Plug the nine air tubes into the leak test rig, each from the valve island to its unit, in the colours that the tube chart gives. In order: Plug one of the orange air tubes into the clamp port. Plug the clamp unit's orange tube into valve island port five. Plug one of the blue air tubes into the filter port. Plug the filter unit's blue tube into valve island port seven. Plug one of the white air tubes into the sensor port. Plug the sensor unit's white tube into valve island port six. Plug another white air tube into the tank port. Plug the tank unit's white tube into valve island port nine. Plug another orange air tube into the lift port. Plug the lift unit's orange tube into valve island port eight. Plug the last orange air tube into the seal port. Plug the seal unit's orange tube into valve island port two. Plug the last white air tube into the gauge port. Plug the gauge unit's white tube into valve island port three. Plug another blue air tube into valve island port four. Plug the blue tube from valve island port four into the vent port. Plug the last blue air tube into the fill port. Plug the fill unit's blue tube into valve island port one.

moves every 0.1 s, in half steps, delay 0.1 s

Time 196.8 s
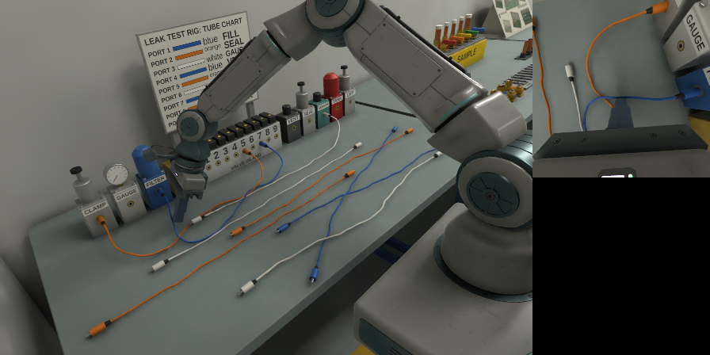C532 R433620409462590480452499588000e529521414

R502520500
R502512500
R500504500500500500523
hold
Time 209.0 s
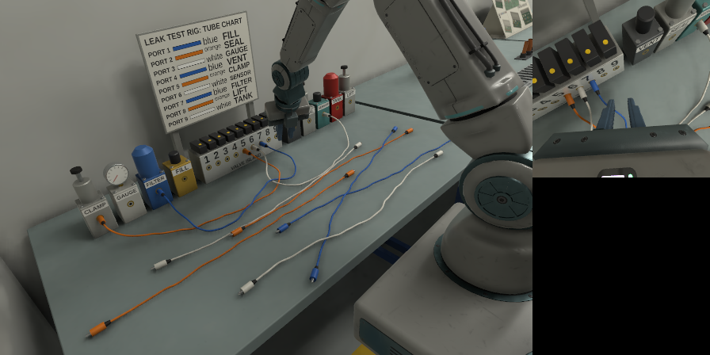C532 R503606478490590543598501521023e539497393

R581494513498552500500
R583496514498552500500
R583498514500552500500e486506499
R581496513500552500500e487508503
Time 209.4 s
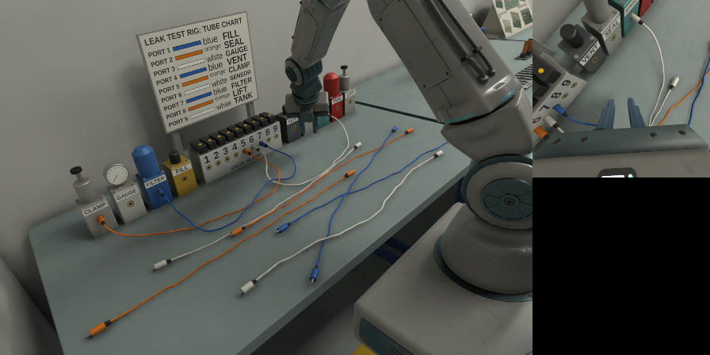C532 R521605480507590543598501482023e535497389

R581494513500552500500e486510507
R583498514498552500500e487514513
R587506515499552498500e489520522
R583524514500544498500e491526531
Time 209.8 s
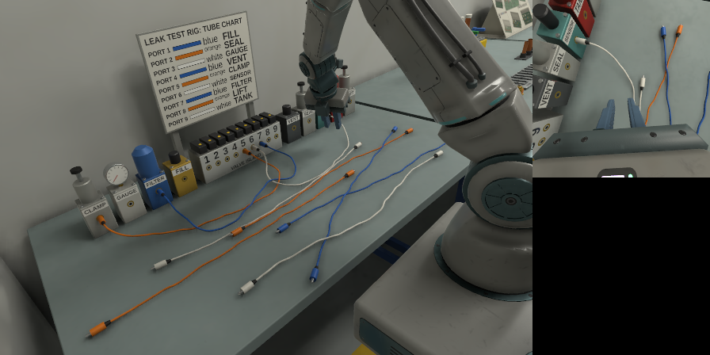C532 R539604483523591536583501445023e533499391

R573550512500530500500e491530539
R558560508500516500500e492530541
R538554505500506500500
R518534500500502500500
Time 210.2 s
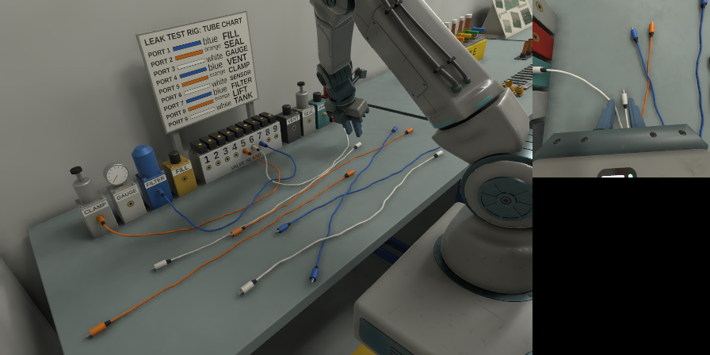C532 R554615485530591530571501429023e531505399

R508514500
R500502500
hold
hold
R500516500500496498500
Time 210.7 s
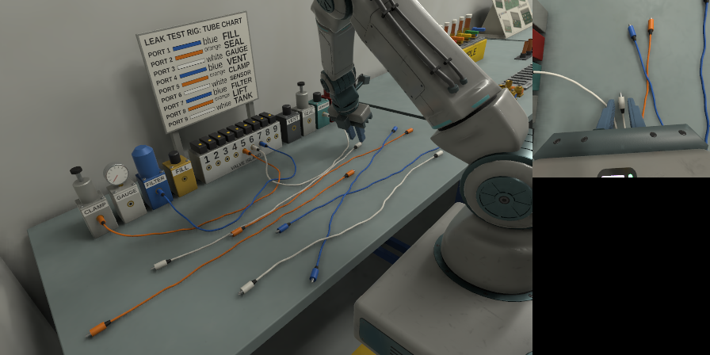C532 R555618485530591530570501429023e531507401

R498530500499494498500
R498530500
R500520500500498500500
R502512500
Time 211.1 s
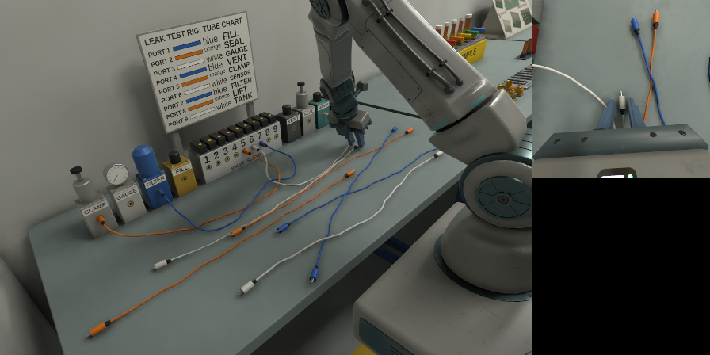C532 R555623485530590530572499431023e530510403

R500506500500500500477
hold
hold
hold
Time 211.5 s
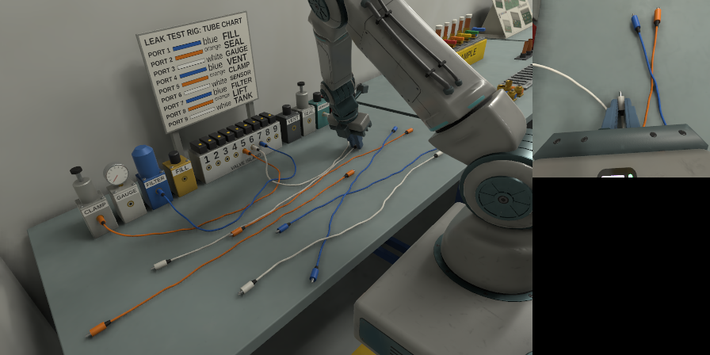C532 R555624485530590531573499431011e529511404

R500496500
R501478506
R501456515500498500500
R501436529500490500500
R504426542500482500500
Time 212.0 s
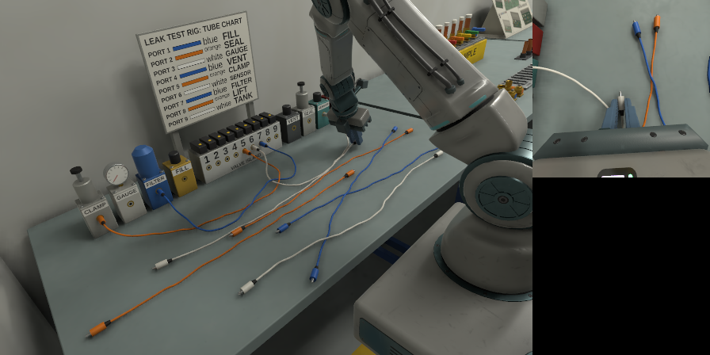C532 R555619487530590531573499432011e531509403

R507444549500468500500
R510472552500456500500
R510492554500452500500
R508500551500450502500
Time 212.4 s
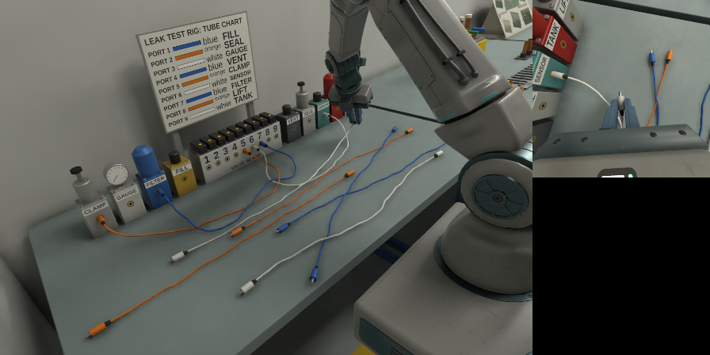C532 R556608497522590537587499450011e541503405

R509504549500450502500
R511504548502450500500
R509504549502450500500
R509504549500450502500
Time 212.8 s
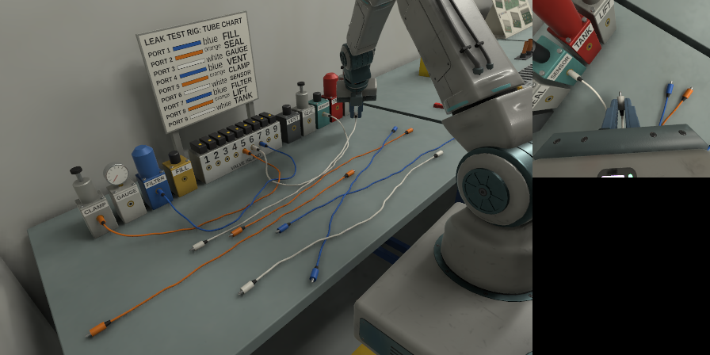C532 R559608508507590542599499485011e557503413

R509504549500450502500
R509504549501450502500
R503506548502450500500
R498510549500450500500
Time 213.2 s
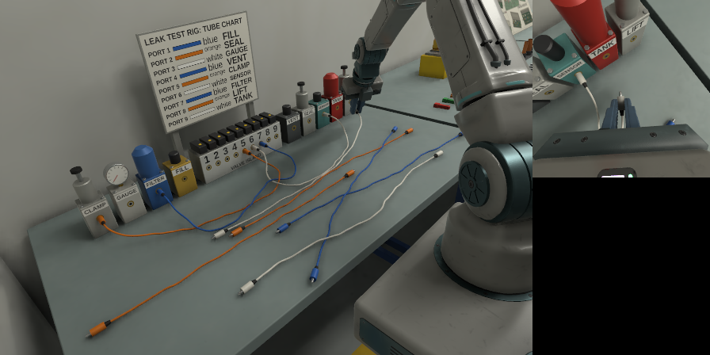C532 R561609519491590542597499523011e576508422

R488514551500452502500
R481518551501456502500
R475516543502466500500
R473512535500480500500
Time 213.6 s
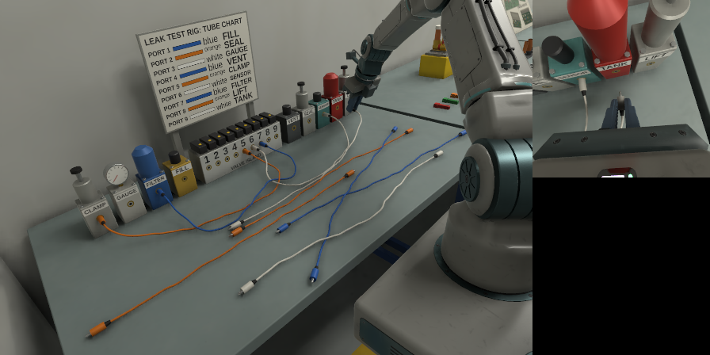C532 R559612530477590536583499556011e587520431

R483506519500492500500
R492502506
R500498500
hold
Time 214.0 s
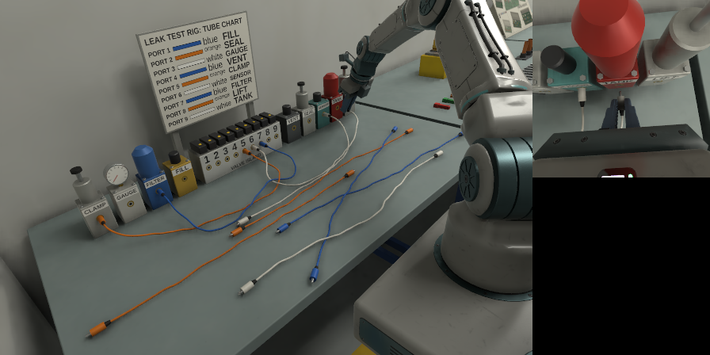C532 R555613534473590534577499563011e587527435

hold
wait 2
R493502504500498500500
R487502511
R484500517
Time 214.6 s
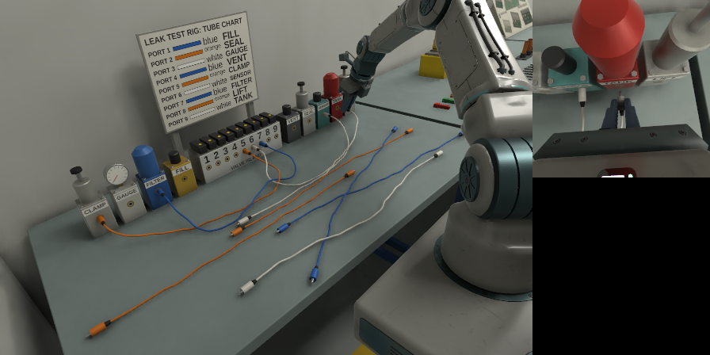C532 R555613535473590534577499564011e587527436

R485498519
R481498520500500500500
R478498523
R487500513
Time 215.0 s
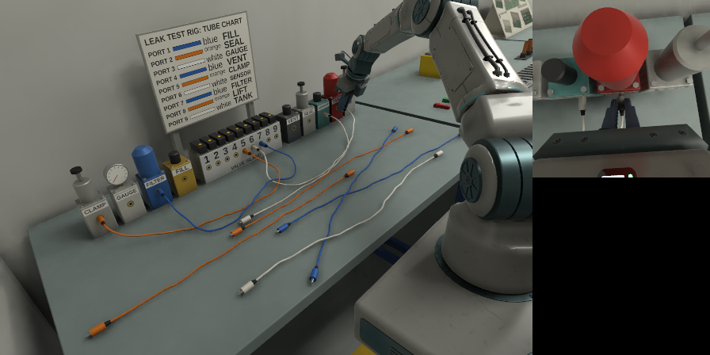C532 R553613538474591532577499564011e584531438

R498502500
R501502496
hold
hold
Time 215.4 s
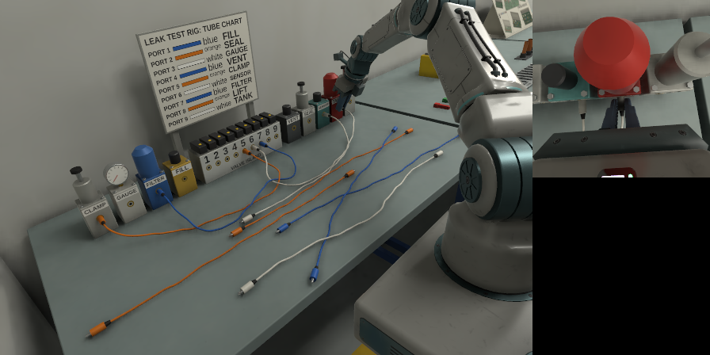C532 R552613539474590534577499564011e584531438

R499500498498498500512
hold
R500502498
hold
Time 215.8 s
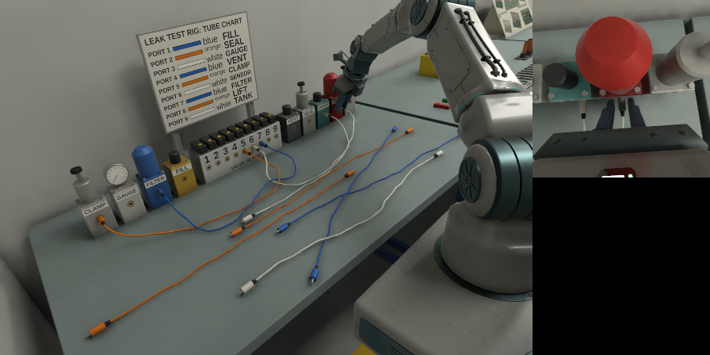C532 R551613538474591533577499564023e584531438

R503496497
R508482485
R511468470500498500500
R494466441500486500500
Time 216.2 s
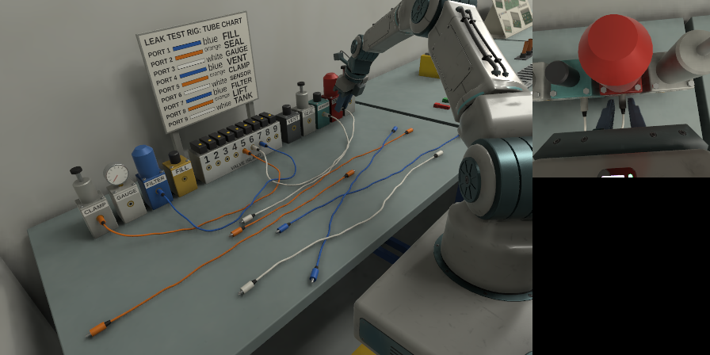C532 R552612537473591533577499564023e585529437

R467474416500474500500
R447484403500466500500
R440492399500464502497
R438496399498462501500
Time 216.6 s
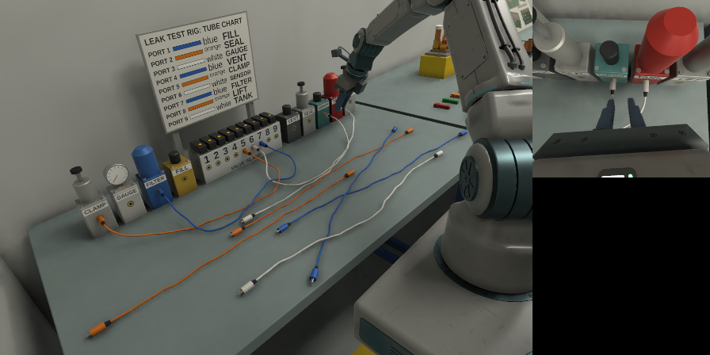C532 R547607521468590529565498576023e588516428

R436496398498462500500
R434496398498462500500
R436496398500462500500
R436496398500462500500
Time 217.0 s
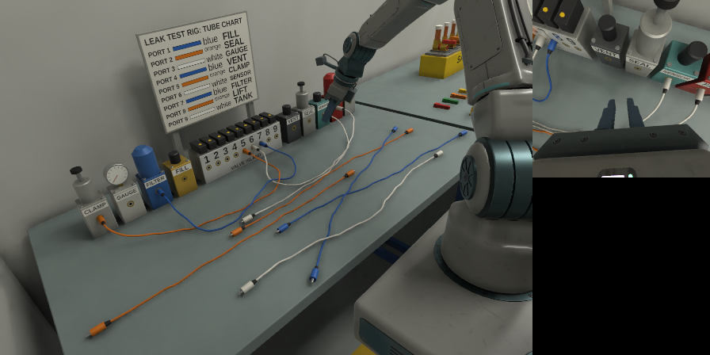C532 R532606499462591518541499591020e589508421

R436496398498462500500
R436496400498462500500
R436496400498462501500
R436496398500462502500
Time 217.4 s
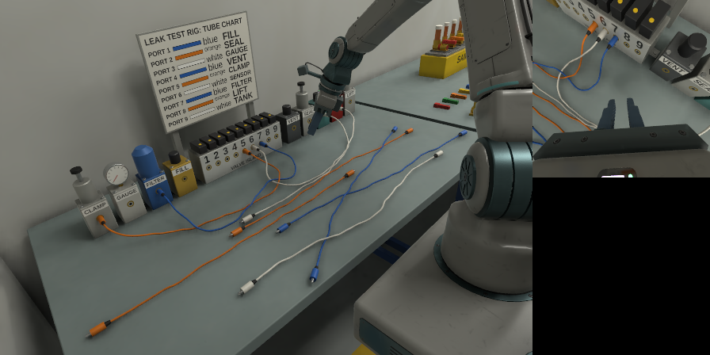C532 R518605477459591507514499599020e588503416

R436496398500462500497
R436496398500462500500
R436496400498462500500
R438496401498462500500
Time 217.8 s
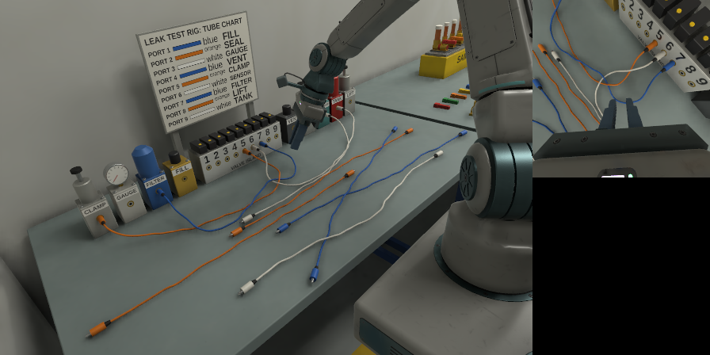C532 R504605455458591495485499599017e584500413

R438496399500464500500
R436496398500464500500
R436498398500462500500
R439508405500466500500
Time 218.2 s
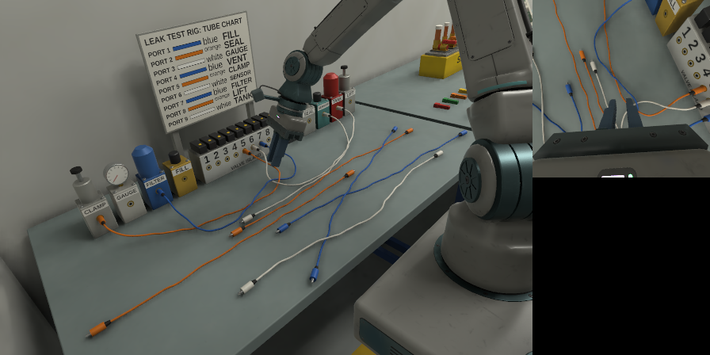C532 R490604433462591484458499591017e576499412

R444520410498470501500
R454540427498480501500
R467558449500490500500
R479556466500496500500
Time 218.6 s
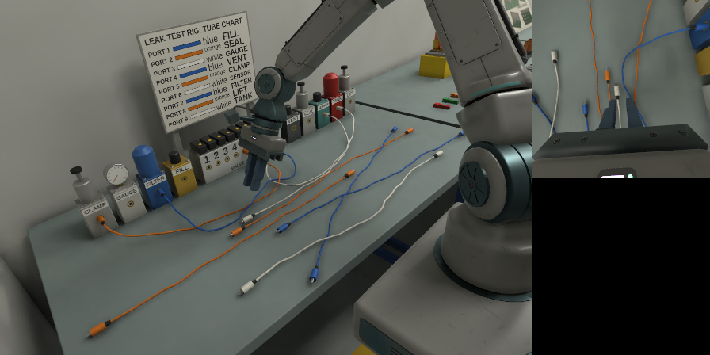C532 R478609414466591475439499579017e565502414

R486542480
R494520492
R499506498
hold
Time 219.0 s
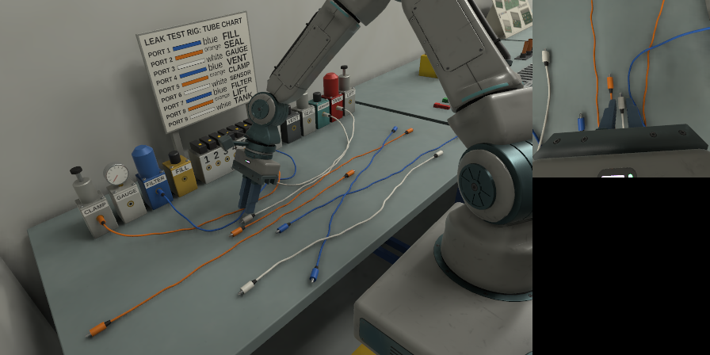C532 R474618409467591474438499578017e558506417

hold
R502516500
R502530499500500502500
R500530500
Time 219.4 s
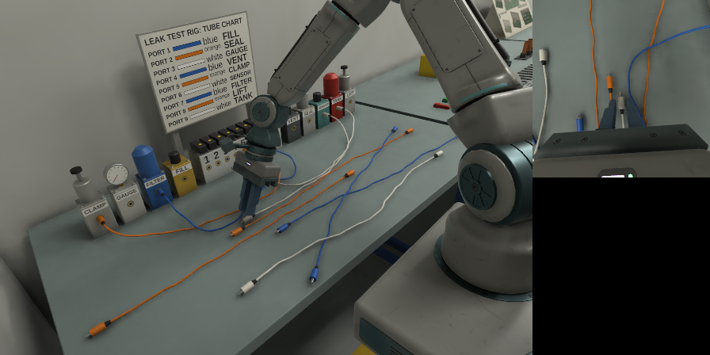C532 R474620409466591474438499578017e558507417

R500522500
hold
R500504500500500500483
R500504500
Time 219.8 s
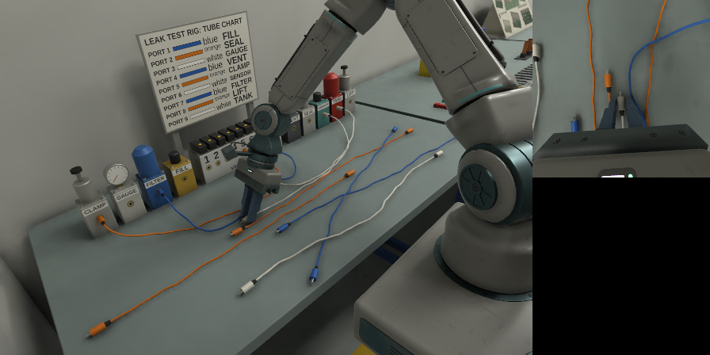C532 R474624409466590474438499578015e557510420

hold
hold
R500500500
R501482504
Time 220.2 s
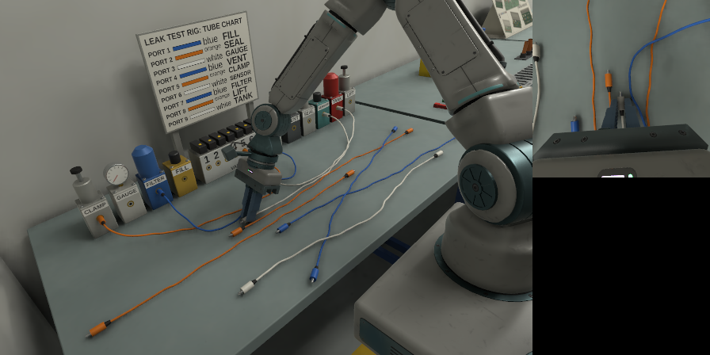C532 R474624409466590474438499578012e557510420

R503460513
R510434527500504500500
R516422543500512500500
R526440564500526500500
